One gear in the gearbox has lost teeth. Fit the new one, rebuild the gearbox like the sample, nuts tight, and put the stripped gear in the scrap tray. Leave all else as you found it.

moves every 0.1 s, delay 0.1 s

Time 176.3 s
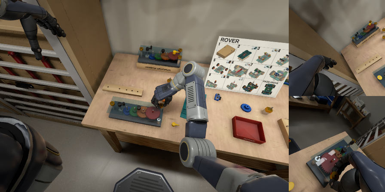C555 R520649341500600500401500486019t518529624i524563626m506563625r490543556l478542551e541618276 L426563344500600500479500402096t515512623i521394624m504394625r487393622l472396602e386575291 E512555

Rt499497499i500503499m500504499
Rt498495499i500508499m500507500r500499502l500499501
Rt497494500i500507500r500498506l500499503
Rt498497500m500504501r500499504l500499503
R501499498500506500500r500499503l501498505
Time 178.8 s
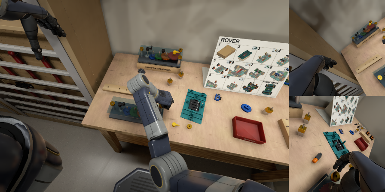C555 R521650341500600500599499514034t515523624i524571625m507572625r490540566l479539559e516615263 L427563343500600499479500402096t515512623i521394624m504394625r487393622l472396602e387575291 E512555

hold
hold
Rt500507500i500495500m500492500
Rt500509500m500491500
Rt499504500i500495500m500496500
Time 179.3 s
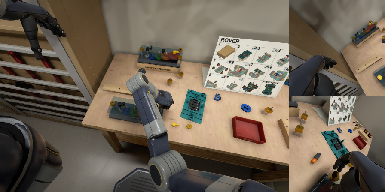C555 R520650341500600500599500514027t516526624i524569625m507568625r490540566l479539559e516615263 L426563343500600500479500402096t515512623i521394624m504394625r487393622l472396602e387575291 E512555

Ri500495500m500497500
Rt500503499i500498499
Rt501511497i499495498m499494498r500500498l500500498
Rt502519494i499493497m499491496r500500497
Rt501520494i499493498m499491496l501500497
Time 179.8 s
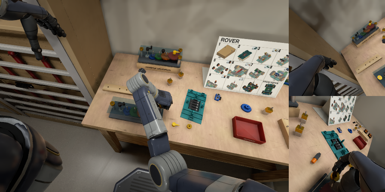C555 R520650341500600500599500514019t516529624i523563624m506564625r490540565l479540558e516615263 L426563343500600500479500402096t515512623i521394624m504394625r487393622l472396602e387575291 E512555

R501499499500495500500t500513497i500496500m500494498r500500497
R501499499500487500500t500512497r500500497l501500498e503507491
R502499499500477500500i499496499m500493498r500500497l500500498
R502499499500467500500r500500497l500500498
R502499499500461500500t500515495i499495498m500492497l500500498
